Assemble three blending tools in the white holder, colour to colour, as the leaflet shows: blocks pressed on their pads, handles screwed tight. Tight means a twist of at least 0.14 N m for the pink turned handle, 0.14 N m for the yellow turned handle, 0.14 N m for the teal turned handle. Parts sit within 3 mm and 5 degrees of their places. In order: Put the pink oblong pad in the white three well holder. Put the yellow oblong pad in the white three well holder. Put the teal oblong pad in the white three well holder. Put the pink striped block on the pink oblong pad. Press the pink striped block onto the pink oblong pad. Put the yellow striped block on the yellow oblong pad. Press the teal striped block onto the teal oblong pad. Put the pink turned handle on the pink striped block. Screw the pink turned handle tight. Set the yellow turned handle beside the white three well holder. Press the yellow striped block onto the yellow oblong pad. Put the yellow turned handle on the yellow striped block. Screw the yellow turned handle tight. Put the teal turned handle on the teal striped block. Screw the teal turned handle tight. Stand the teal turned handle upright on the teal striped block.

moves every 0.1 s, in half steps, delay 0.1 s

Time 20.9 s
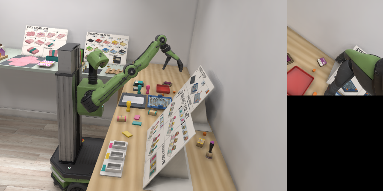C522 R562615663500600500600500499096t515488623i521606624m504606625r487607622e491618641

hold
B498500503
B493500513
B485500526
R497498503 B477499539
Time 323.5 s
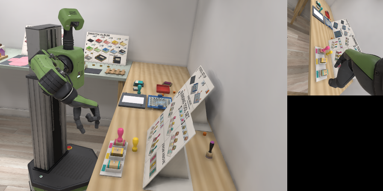C522 R463618449526594477571498570026t515518624i515576625m506543574r490541566e402576503

Rt499492502i501510502m499501513
Rt499481501i504519501m499512534
Rt500475499i506522499m499542547
Rt501478498i505517498m500555537
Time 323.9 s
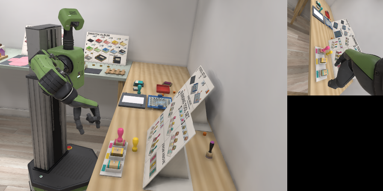C522 R463618449526594477571498570040t515510626i516586627m505544589r490541566e402576503

Rt501486498i505511498m501547517
Ri503507499m501528503
hold
Ri501499500m501501499
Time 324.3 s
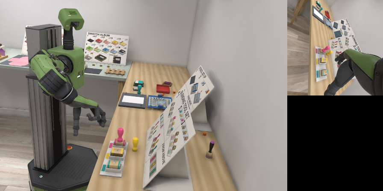C522 R463618449526594477571498570096t515488623i523606624m506603626r490541566e402576503

R504504501501504501500t500505502i500497501m500500499
R511510503503508503500t500514503i500496501m500496500r500500499
R522520509508516506500t499507501m500496500r500499500
R532528513513522507500t499505500i500498499m500494500
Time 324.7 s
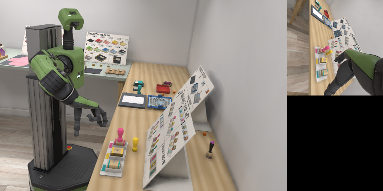C522 R464619449524594478573498569094t516492624i523600626m506603625r490541566e403576503

R536532518514528509500t500505499i501495499m500495500r500500501
R538532519517530509500t500506500m500494500
R538532522517532509500t500505499m500495500
R539534523515530507500t500504498i500495498m500495500
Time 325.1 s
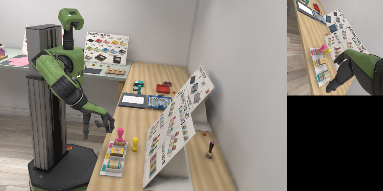C522 R471625453514598484584496553077t515502626i524592627m506596625r490540566e405575504

R539534526515530507500t500501499i500498499m500495500
R538536528517532506500t500503500i500497500m500495500
R538536528517532506500t500502500i500498500m500499500
R535536528517532506500t500510500i500494500m500497500r500500498
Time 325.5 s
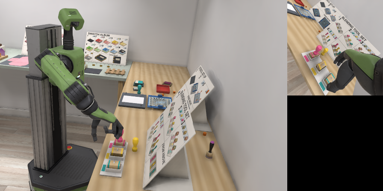C522 R479633459506600494595496532069t515505624i524589625m506590625r490540566e408574505

R532536528515530505500t500501500i499500500m500499500r500500499
R529534525514530503500t500509500i500496500m500493500r500500499
R525530523513526504500t500496500i500501500m500499500r500500501
R521524522511522503500
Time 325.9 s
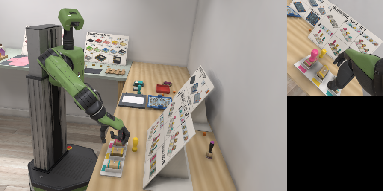C522 R485640465502600504599498510061t515510624i523586625m506587625r490540565e411574506

R515516519507516502500i500502500
R510510513506510500500
R504506507503506500500
hold
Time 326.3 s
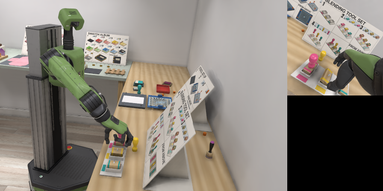C522 R489644469501599510600500497064t515507624i524586625m506587625r490540566e412573506

R501500501
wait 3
R500504500
R501512501
R500520503499502501500e501504499
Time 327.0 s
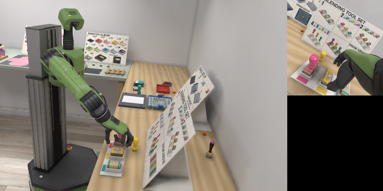C522 R489645469501599511600500496064t515507624i524586625m506587625r490540566e412573506

R501524504497502500500e500500497
R500526506494500500500
R500532506496500501500
R500528503496500501500
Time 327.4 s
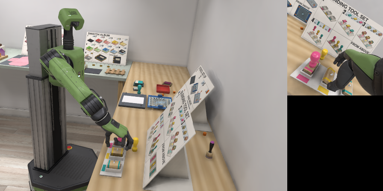C522 R489650470501600509600500496064t515507624i524586625m506587625r490540566e413574506

R501524504497500500500
R500516503497500500500
R500510503497500500500
R501506501
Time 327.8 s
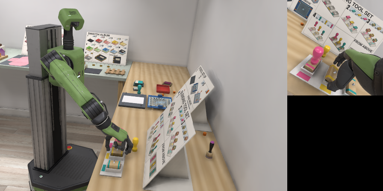C522 R489655470500600506600500495064t515507624i524586625m506587625r490540566e413576506

R501504501
hold
hold
Rt500505500i500496500m500496500
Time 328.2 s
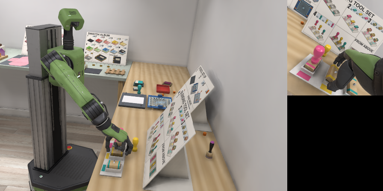C522 R489656471500600505600500495064t515507624i524586625m506587625r490540566e413576506

Ri500495500m500495500
Rt500505500i500495500m500495500
Rt500504500i500495500m500495500
Rt500504500i500495500m500495500
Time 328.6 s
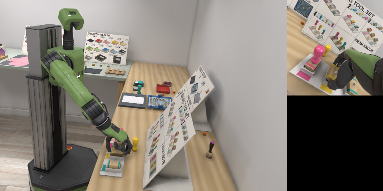C522 R489656471500600506600500495055t515512624i524581625m506582625r490540566e413576506

Rt500504500i500495500m500495500
Rt500504500i500495500m500495500
Rt500499500i500499500m500495500
Rt500504500i500499500m500499500
Rt500511499i500496500m500497499r500500498
